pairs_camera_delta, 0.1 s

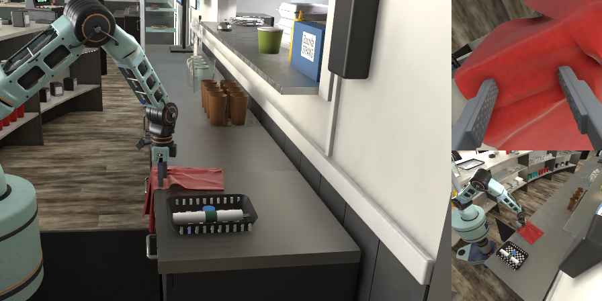R -206 98 1563, -4 94 34, 5 -34 94, 59. Camera 642, 4 -94 -34

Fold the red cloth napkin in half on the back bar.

position x=+31 y=+4 z=+1 rotation rx=-0.4 ry=+5.6 rz=+2.3 grip=+1
